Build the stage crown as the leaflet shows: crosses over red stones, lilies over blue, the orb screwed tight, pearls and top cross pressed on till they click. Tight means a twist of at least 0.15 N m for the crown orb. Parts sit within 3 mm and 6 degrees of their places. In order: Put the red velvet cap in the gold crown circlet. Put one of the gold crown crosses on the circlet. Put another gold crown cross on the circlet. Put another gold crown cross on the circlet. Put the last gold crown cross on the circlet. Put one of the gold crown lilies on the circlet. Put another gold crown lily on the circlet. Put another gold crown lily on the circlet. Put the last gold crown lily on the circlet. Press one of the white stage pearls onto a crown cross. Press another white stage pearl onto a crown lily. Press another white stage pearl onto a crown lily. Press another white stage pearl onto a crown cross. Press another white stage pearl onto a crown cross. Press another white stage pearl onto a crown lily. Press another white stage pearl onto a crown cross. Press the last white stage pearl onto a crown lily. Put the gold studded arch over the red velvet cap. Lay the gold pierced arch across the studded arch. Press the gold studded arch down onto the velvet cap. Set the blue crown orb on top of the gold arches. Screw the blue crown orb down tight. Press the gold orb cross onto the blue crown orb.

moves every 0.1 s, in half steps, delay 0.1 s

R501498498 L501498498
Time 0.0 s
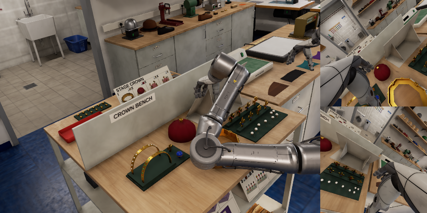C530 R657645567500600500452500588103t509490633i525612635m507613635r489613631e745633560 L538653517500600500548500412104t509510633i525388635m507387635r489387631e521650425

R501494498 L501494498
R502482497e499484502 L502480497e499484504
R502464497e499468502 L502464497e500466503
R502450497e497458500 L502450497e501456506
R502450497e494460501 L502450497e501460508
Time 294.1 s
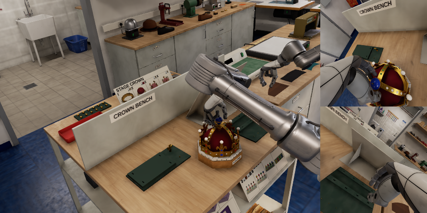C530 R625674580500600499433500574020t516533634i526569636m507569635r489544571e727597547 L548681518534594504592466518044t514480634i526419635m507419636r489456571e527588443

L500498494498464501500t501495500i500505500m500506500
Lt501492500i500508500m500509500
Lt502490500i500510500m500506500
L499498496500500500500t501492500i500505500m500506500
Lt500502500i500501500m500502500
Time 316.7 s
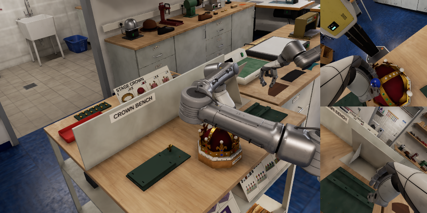C530 R625674580500600499433500574020t516533634i526569636m507569635r489544571e727597547 L549682518480594526437467570023t515470634i526431635m507431635r489454560e516616445

Lt499468488
L500498497500500500500t499468488
Lt499468488
Lt498468487
Lt498468487
Lt498472490i498514495m500511495
Lt499488497i499506498m500505498
Lt500501500i499500500m500500501
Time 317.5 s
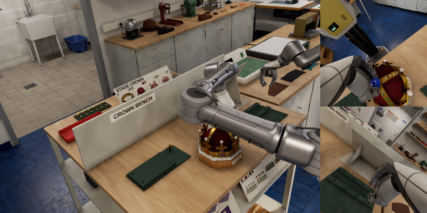C530 R625674580500600499433501574020t516533634i526569636m507569635r489544571e727597547 L549681518481595526436468570023t515470634i526430635m507431635r489454560e516616445

Li500499500m500499500
hold
Lt500500499i500499500m500499500
Lt500501500i500498500m500498500
Lt499505500i500494500m500493500r500501502
Lt499508500i500491500m500489500r500501506
Lt499506500i500493500m500492500r500503507
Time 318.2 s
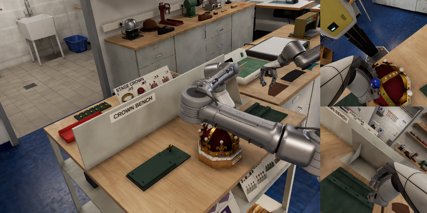C530 R625674580500600499433501574020t516533634i526569636m507569635r489544571e727597547 L549681518480595526437468571032t515474634i526426635m507427635r489454561e516616445

Lm500497500r500502507
Lr500501505
hold
Lt500499500r500500502
hold
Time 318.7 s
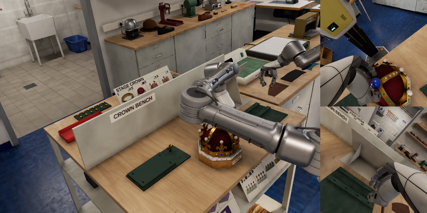C530 R625674580500600499433501574020t516533634i526569636m507569635r489544571e727597547 L549681518480595526437468571045t514480634i526419635m507419635r489457571e516616445

hold
L499480496
L499460496
L500446497
L502444496
L500452497
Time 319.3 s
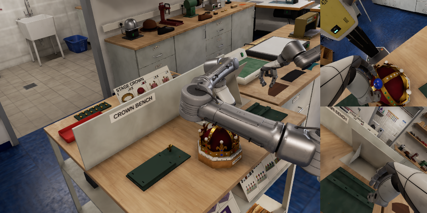C530 R625674580500600499433501574020t516533634i526569636m507569635r489544571e727597547 L549674518480595526437467571044t514479634i526419635m507419635r489457571e517612444

L499466496e508480503
L499484496
L500494497
hold
L500498497
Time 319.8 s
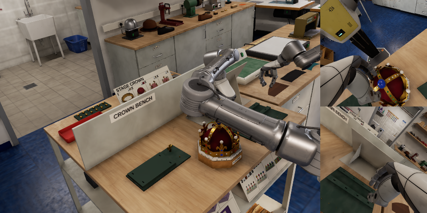C530 R625674580500600499433501574020t516533634i526569636m507569635r489544571e727597547 L549667518480595526437468571044t514479634i526419635m507419635r489457571e518608444

hold
Lt500503501i499496501m500505498
Lt498513502i496485502m499519487
Lt496523501i495478501m499531465
Lt496525498i494476497m500525456
Lt498517497i494485497m501511464
Lm501503485
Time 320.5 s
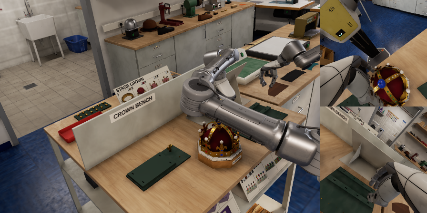C530 R625674580500600499433501574020t516533634i526569636m507569635r489544571e727597547 L549667518480595526437468571062t510502635i521395636m506451599r489457571e518608444

Lm500501494
Lm500500497
L499496496500498500500t501496501i500501501
L493482498499488498500t501492501i499505501
L487470500499472498500t502489501i500507501
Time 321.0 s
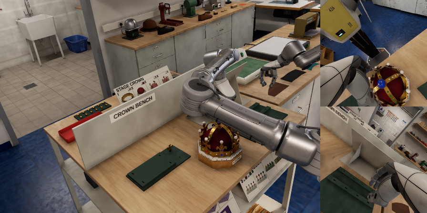C530 R625674580500600499433501574020t516533634i526569636m507569635r489544571e727597547 L549667518480595526437468570072t509509633i517389635m506453581r489457571e518608444

L474484504499456496500t502489500i500509500
L463506506499442493500t502490500i500510500
L454522508499436490500t502490500i500510500e483514480
L450528509501434492500t502490500i500510500e482516479
L450530509501432492500t502490500i500510500e482518479
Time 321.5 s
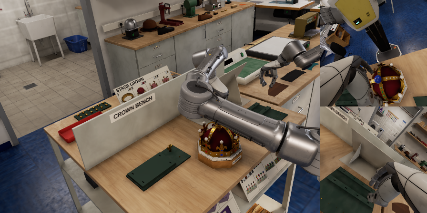C530 R625674580500600499433500574020t516533634i526569636m507569635r489544571e727597547 L541666519476596514411473537047t512492634i516404635m506453581r489457571e515608440

L451530508501432492500t502490500i500510500e482518476
L450530509501434492500t502491500i500510500e483518477
L447530509502434490500t501493500i500511500e482520476
L447532509502432490500t501494500i500511500e484516475
L446532507502432493500t501493500i500511500
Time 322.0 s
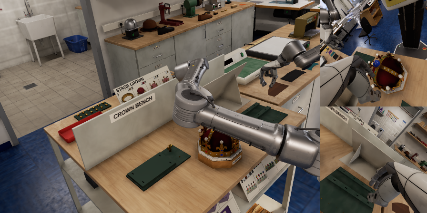C530 R625674580500600499433500574020t516533634i526569636m507569635r489544571e727597547 L528675522481598499405481476024t514477634i516420635m507453581r489457571e511612433

L448530507503434495500t502491500i500505500
L450530506506434495500t501497500i500505500
L450530506509434495500t501497500e488500471
L447530506511432498500t500498499i500505499m500500499
L449530505511432501500t501487497i502514496m500500497r500499498
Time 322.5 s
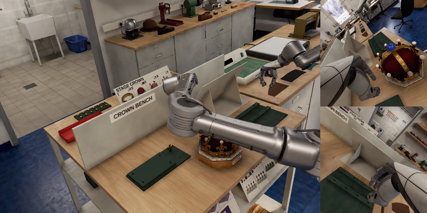C530 R625674580500600499433501574020t516533634i526569636m507569635r489544571e727597547 L514684524491599491438488423010t515469634i517431636m507453581r489457571e507614425

L450530506510434499500t500499500i499500500m500499500r500499500
L450530506510434499500t499497499i500503499m500500501r500500499e502484496
L450532506511432501500t499505502i499493502r500501501
L454532505511434501500
L459534504513434500500r500500501
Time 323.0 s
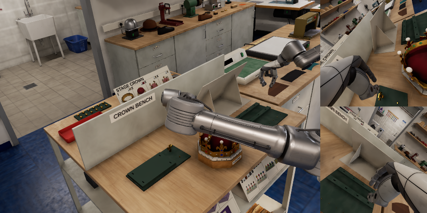C530 R625674580500600499433501575020t516533634i526569636m507569635r489544571e727597547 L499692527496600495497495400002t516463633i517437634m507453580r489456570e506609421

L464538504513434500500
L467544505511434501500
L471560503508444501500
L479572503507458502500
L489562499504472505500
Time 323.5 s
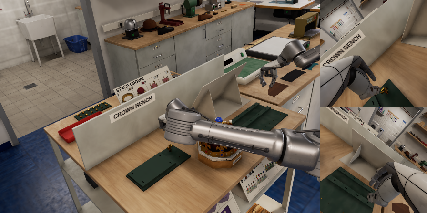C530 R625674580500600499433500574020t516533634i526569636m507569635r489544571e727597547 L489705529499600502554502416007t516466635i517433636m507453580r489457571e504622422

L499542498504482505500e504538517
L502522499e505520515
L502506499501498502500e503508510
L500498497e501508504
Le502508506
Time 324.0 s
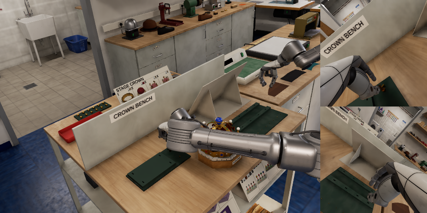C530 R625674580500600499433500574020t516533634i526569636m507569635r489544571e727597547 L487715529496600504566506425007t516466635i517433636m507453580r489457571e504631425

hold
hold
hold
hold
L500516494500498500500t500496499i500502499
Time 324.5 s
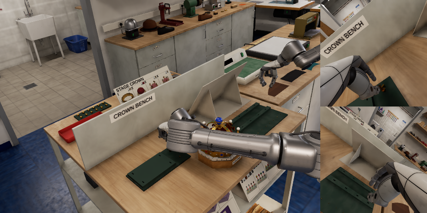C530 R625674580500600499433500574020t516533634i526569636m507569635r489544571e727598547 L487715529496600504566506425007t516466635i517433636m507453580r489457571e504631424

L500534494t501492498i501507498m500500498r500500498
L499536496t500497500i500502500m500500499r500500499
L500528497t500494499i500505499m500500499r500500499
L500514497t501488496i502511496m500500497r500500497
Lt499504501i499497501m500500501r500500501
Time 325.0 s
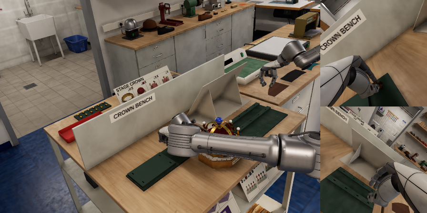C530 R624674580500600499433501574020t516533634i526569636m507569635r489544571e727598547 L487722529496600504567505426000t517461634i517438635m507453579r489456570e505636425

L500498497
Lt500499500i499500500
Lt502479492i503520492m500500498r500500498
Lt505465483i507533483m500500496r500500497
Lt499499500i500501500m500500501r500500501
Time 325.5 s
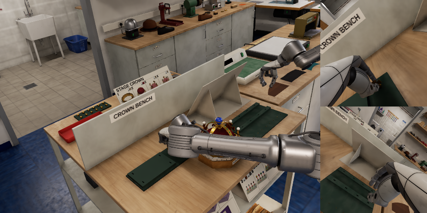C530 R625674580500600499433500574020t516533634i526569636m507569635r489544571e727598547 L487723529496600504567506426000t517457633i518441634m507453579r489456570e505637425

Lt501485494i503514494m500501500r500499500
Lt503471485i506527485m500500497r500499497
Lt504465481i506532480r500500497
Lt504466481i506532480m500500497r500500497
Lt504466482m500500497r500500497
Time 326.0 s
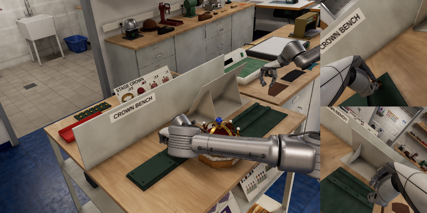C530 R625674580500600499433501574020t516533634i526569636m507569635r489544571e727598547 L487723529496600504567506426000t518456632i518442634m507453575r489456567e505637425

Lt504467482m500500497
Lt504467482m500500497r500499497
L500494497t504467482m500500497r500499497
L503472497t504467482m500500497r500499497
L507448496t504467482m500499497e500460500
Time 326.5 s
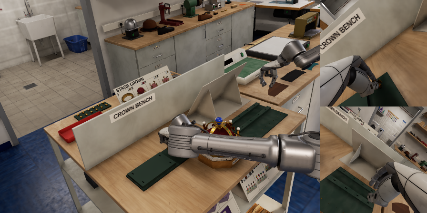C530 R625674580500600499433501574020t516533634i526569636m507569635r489544571e727598547 L487722529496600504567506426000t518455632i518442634m507453571r489455562e505637425

L529432491t504467482r499499499
L552422487t504467482m500499499
L568422484t504467482
L577424482t504467482
L581426484t504467482e506450498
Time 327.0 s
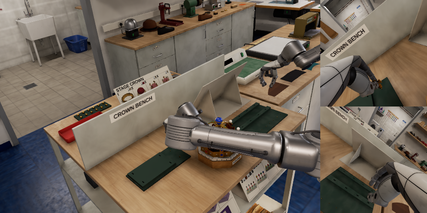C530 R625674580500600499433501574020t516533634i526569636m507569635r489544571e727597547 L497705527496600505567507426000t518455632i518442634m507452568r488454561e504624421

L581426484500500500500t504467482e510444502
L581426484t504467482
L581426484t504467482
L579426482t504467482
L579426482t504467482
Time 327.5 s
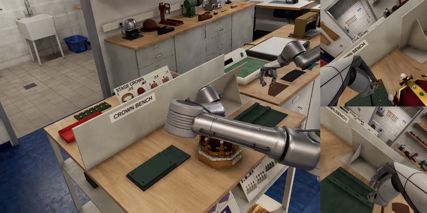C530 R625674580500600499433501574020t516533634i526569636m507569635r489544571e727597547 L518685523495600506567507426000t518455632i518442634m507451568r488454561e506611420

L579426482t504467482e523444515
L582426482498502501500t504467482e527440516
L582426482t504467482e528444518
L578432483t504467482e528450518
L564466485t504467482e521470521
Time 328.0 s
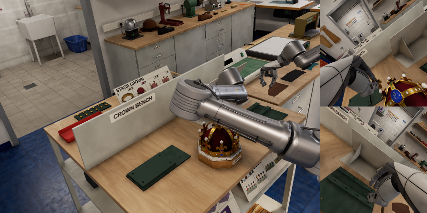C530 R625674580500600499433501574020t516533634i526569636m507569635r489544571e727597547 L540665519494600506566508426000t518455632i518442634m507451568r488454561e512596423

L548504488t504467482
L522526495t504467482
L500532497t504467482
L493520498t504467482
Lt504467482
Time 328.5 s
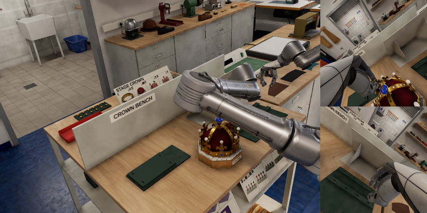C530 R625674580500600499433501574020t516533634i526569636m507569635r489544571e727597547 L550665518495600505566507426000t518455632i518442634m507451568r488454561e514594428

Lt504467482
Lt504467482
Lt504467482
L500504497504496502500t504467482
L499508496505494503500t504467482
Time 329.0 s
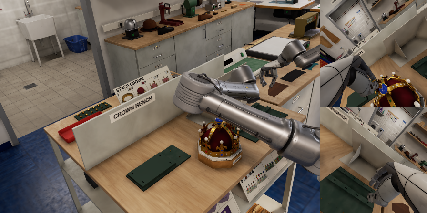C530 R625674580500600499433500574020t516533634i526569636m507569635r489544571e727597547 L550666518495600505566507425000t518455632i518442634m507451568r488454561e514595428

L499508496503496503500t504467482
L497506497t504467482
L496504498t504467482
L497502497t504467482
L499502496t504467482
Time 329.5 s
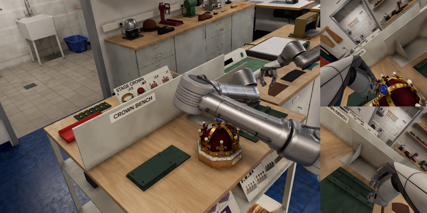C530 R625674580500600499433501574020t516533634i526569636m507569635r489544571e727597547 L549668518493599507568510428000t518455632i518442634m507451568r488454561e514597429

L499504496t504467482
Lt504467482
Lt504467482
Lt504467482
Lt504467482
